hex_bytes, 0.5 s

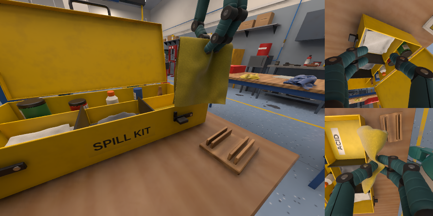R 98 -24 252, 1 100 -2, 49 -2 -87, 0, tips 0 -10 145, 12 6 145, -12 5 148. L -350 21 81, 6 90 44, -78 -24 58, 40, tips 0 29 146, 12 -28 147, -12 -28 147. Base. Head -30 25. Camera 1075, 0 42 91, 100 0 0

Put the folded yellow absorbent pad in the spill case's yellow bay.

860771B0F6BF80B802FFF800800800800800800800800800800800800800800800AD2800800800800800800800800800800800800800800
